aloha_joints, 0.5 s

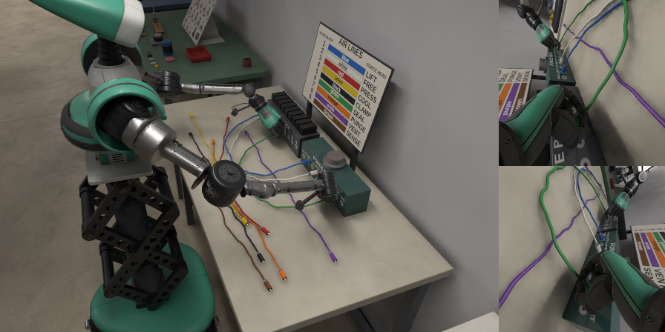R joints 57 43 -65 52 116 -52 -118, 614 -292 38, 50 0 -87, -3 100 -1, 0, tips 18 35 107, 19 55 109, 6 45 64, -10 43 57, -21 42 52. L joints 43 27 -42 66 77 -51 -93, 617 138 39, 52 0 -85, 0 100 0, 0, tips 18 -35 107, 19 -55 109, 7 -44 64, -10 -42 57, -21 -42 52. Torso joints 320. Base. Camera 6 -1169 982, 27 74 -61, 94 -35 0
[0.756, 0.476, -0.725, 1.146, 1.339, -0.886, -1.630, 0.00, 0.018, -0.035, 0.107, 0.019, -0.055, 0.109, 0.007, -0.044, 0.064, -0.010, -0.042, 0.057, -0.021, -0.042, 0.052, 0.995, 0.756, -1.128, 0.916, 2.016, -0.902, -2.059, 0.00, 0.018, 0.035, 0.107, 0.019, 0.055, 0.109, 0.006, 0.045, 0.064, -0.010, 0.043, 0.057, -0.021, 0.042, 0.052, 0.320, 0.000, 0.000, 0.000]

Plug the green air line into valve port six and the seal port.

[0.777, 0.457, -0.721, 1.101, 1.349, -0.892, -1.655, 0.00, 0.018, -0.043, 0.103, 0.020, -0.047, 0.104, 0.007, -0.044, 0.064, -0.011, -0.043, 0.057, -0.021, -0.042, 0.051, 1.010, 0.728, -1.123, 0.865, 2.015, -0.917, -2.077, 0.00, 0.018, 0.043, 0.103, 0.020, 0.047, 0.103, 0.006, 0.044, 0.064, -0.010, 0.043, 0.056, -0.021, 0.042, 0.051, 0.320, 0.000, 0.000, 0.000]
